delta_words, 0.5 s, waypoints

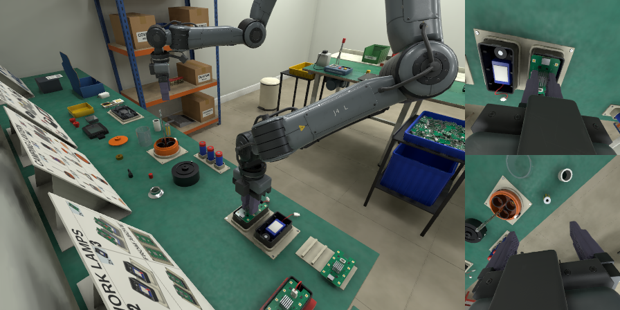R -270 365 963, 0 100 0, -18 0 98, 94. L 50 519 486, 0 100 0, -69 0 72, 17. Base. Camera 575, 0 57 82, 100 0 0

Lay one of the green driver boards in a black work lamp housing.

R right 0 L left 2 down 7 away 2 open 15
